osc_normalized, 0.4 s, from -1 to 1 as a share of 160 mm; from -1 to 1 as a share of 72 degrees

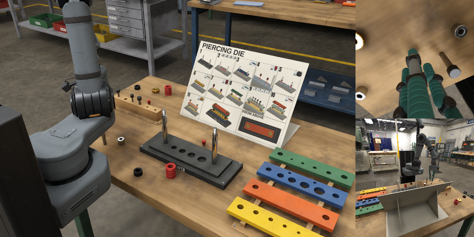R 353 187 63, 0 0 -100, 21 -98 0, 28. Base. Camera -295 -628 686, 69 50 -53, 57 -82 -3

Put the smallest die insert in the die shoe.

[-0.004, 0.002, -0.197, 0.000, 0.000, 0.000, 0.57, 0.000, 0.000, 0.000]
